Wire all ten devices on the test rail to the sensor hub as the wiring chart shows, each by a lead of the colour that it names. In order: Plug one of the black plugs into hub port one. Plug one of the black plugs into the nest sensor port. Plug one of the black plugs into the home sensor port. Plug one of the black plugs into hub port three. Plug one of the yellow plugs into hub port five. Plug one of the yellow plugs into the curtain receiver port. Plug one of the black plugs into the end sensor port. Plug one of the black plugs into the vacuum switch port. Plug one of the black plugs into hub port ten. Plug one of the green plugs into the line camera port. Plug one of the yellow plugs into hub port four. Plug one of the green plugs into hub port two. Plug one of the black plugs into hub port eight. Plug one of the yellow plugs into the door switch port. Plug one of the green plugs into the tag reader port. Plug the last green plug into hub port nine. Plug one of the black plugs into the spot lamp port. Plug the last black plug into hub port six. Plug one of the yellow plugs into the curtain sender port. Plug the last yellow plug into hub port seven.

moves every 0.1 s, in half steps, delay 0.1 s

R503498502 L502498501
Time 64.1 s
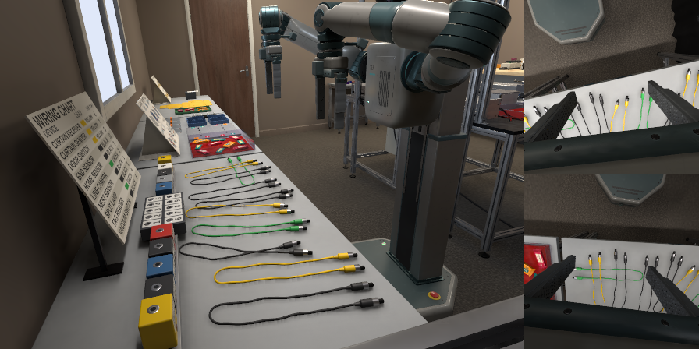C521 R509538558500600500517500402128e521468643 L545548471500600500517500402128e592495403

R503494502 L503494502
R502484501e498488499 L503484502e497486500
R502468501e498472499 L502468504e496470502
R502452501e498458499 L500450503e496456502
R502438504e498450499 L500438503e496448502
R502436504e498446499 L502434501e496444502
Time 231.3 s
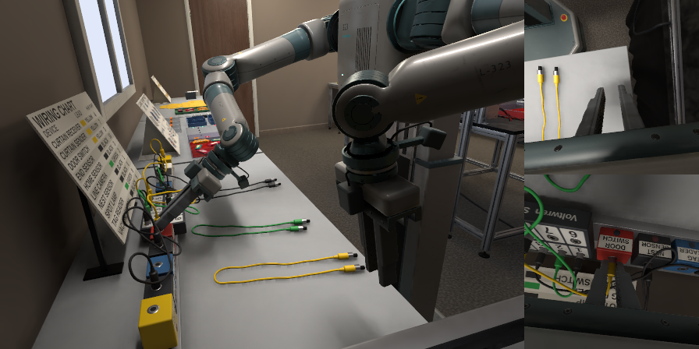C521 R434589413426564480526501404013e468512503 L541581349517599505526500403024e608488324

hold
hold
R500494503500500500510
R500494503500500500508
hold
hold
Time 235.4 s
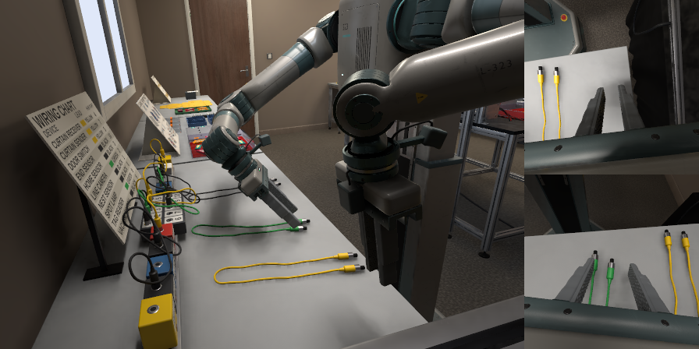C521 R516601431564577500500500400031e477543516 L541581349516599505526500403024e608488324

R503536502500498500500
R502524501
R502514501
R502506501
hold
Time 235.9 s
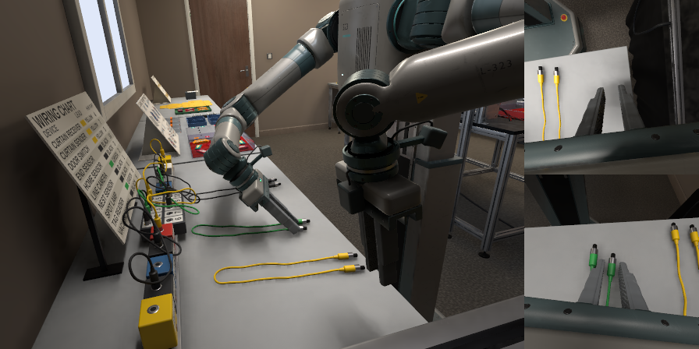C521 R516607431564577501500500400025e479545515 L541581349516599505526500403024e608488324

hold
R502500501500500500475
hold
hold
hold
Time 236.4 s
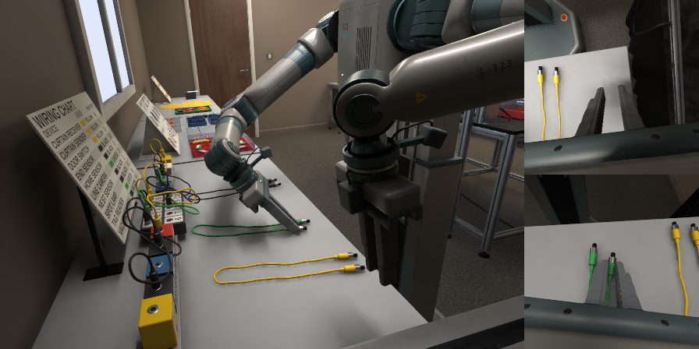C521 R516607431564577501500501400014e479545515 L541581349516599505526500403024e608488324

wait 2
R497470500497498508500e484478501
R492442497493494515500e473458502
R479410488488490526500
R465398480486486535500
R452394470484484541500
R441398462483482542500
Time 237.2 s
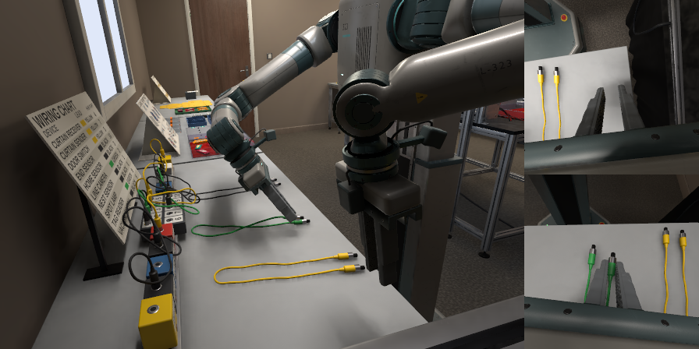C521 R512594428552586498507494400014e472532514 L541580349516599505526500403024e608488324

R433404456483482542500
R425410452483482542500
R421418452483482545500
R416424448483482545500
R413430446483482545500e490418467
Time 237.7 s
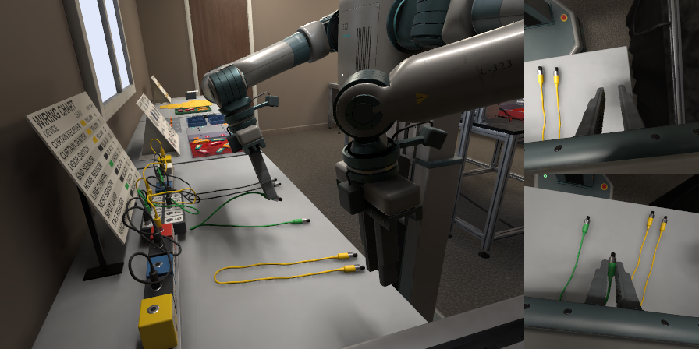C521 R498575418524597492522486404014e467514507 L541581349517599505526500403024e608488324

R408436442483482545500e494424468
R405444439483482545500e498436473
R405452437481482544500e501448476
R402460437481482544500e503456477
R401470436480482545500e504468478
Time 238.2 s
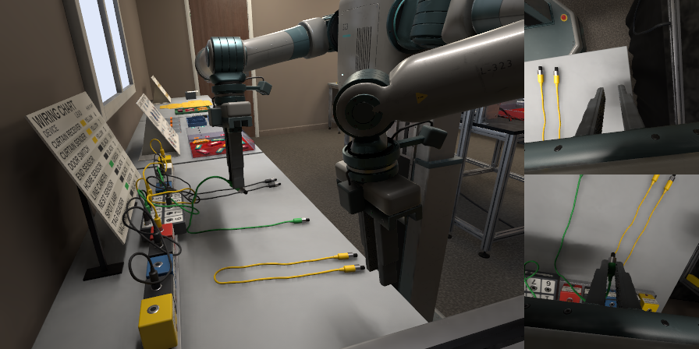C521 R478564405496598481539484409014e467501502 L541581349516599505526500403024e608488324

R399482434482482547500e507478478
R399496434482482547500e509492479
R399512434480482545500e510512480
R405532437480482545500e511526486
R414554441480482545500
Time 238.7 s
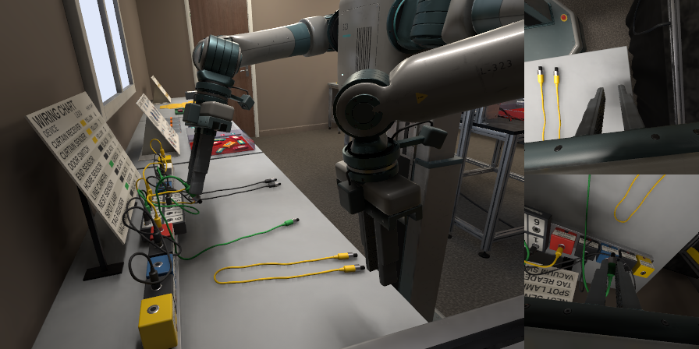C521 R457562391469589467555488418014e468500498 L541581349516599505526500403024e608488324

R425572450480482545500
R441584459481482544500
R459588471481482544500
R476578482485484536500
R489560491489488527500
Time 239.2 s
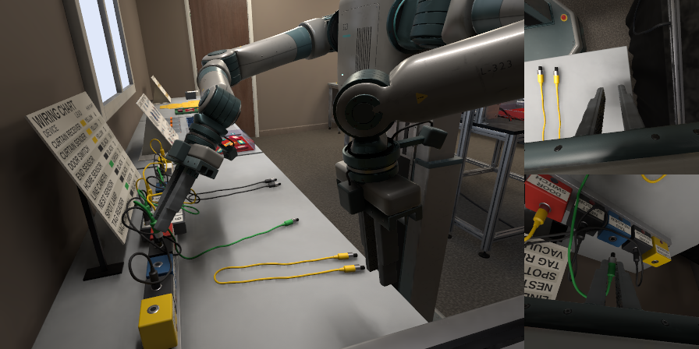C521 R444578381450571451568497426014e472514497 L541581349516599505526500403024e608488324

R497536498493492515500
hold
R503506502
R502500504499500502500e502498494
hold
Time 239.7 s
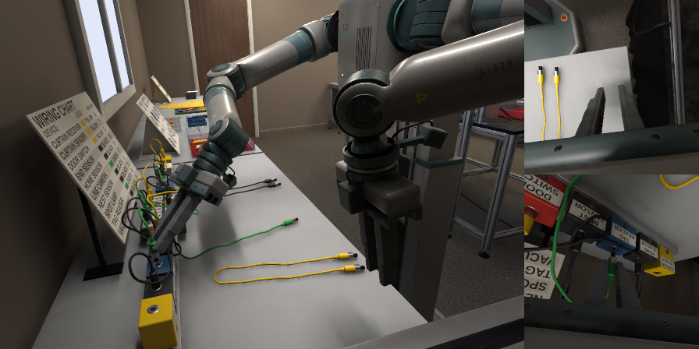C521 R443584380446564446571501430014e473518498 L541581349516599505526500403024e608488324

hold
hold
hold
R503502502497500500500
R503506502
R502512504
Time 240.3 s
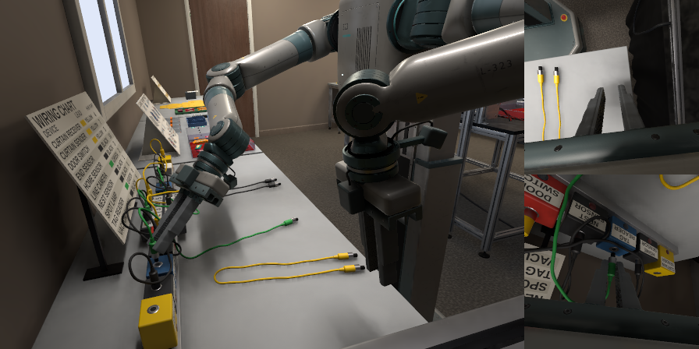C521 R443584380445564446571501430014e473519499 L541581349516599505526500403024e608488324

R500512503
R500518503
R502520501
R502526501
R502530501
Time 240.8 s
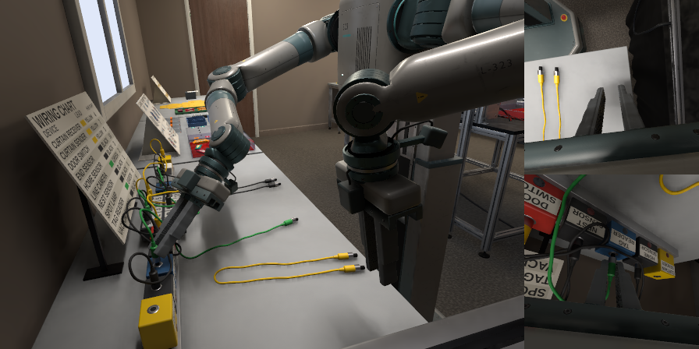C521 R443587380445563445571500430014e474521499 L541580349516599505526500403024e608487324

R502528501
R500522503
R500506503
R500496503
R500494503
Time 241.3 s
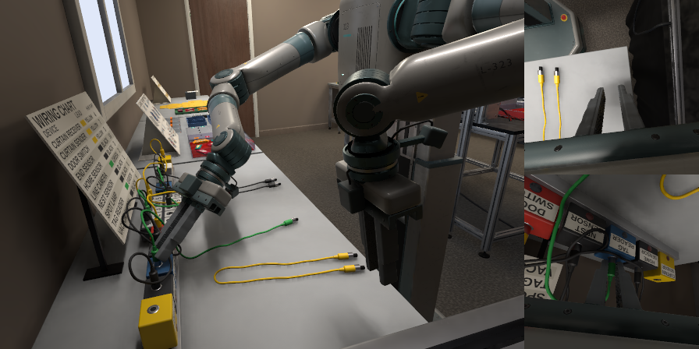C521 R443589380445562445571500430014e474522499 L541581349516599505526500403024e608488324

hold
hold
hold
hold
R502494501499500502510
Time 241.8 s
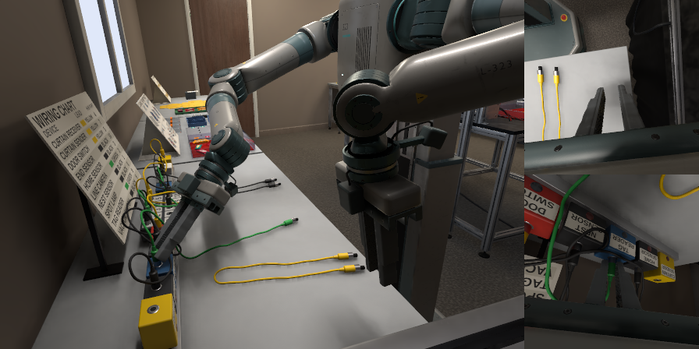C521 R443589380446564445571500430014e474522499 L541581349516599505526500403024e608488324

R502494501499500502508
hold
hold
R504494505501500498500
R515478517506500492500e488470499
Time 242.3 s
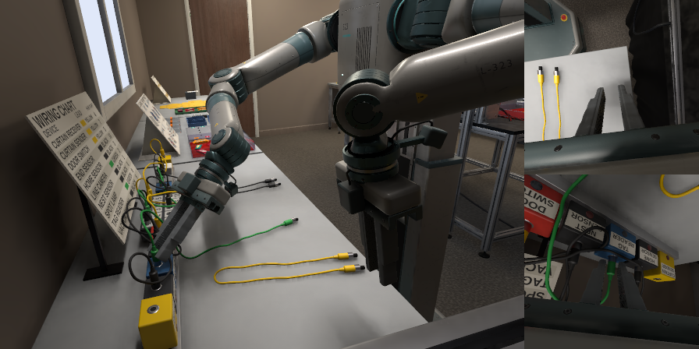C521 R443588380445563445571500430022e474522499 L541581349516599505526500403024e608488324

R528456529512502484500e479444501
R545438543520502475500
R560432554526504467540
R574440565529506462540
R583452572532506459534
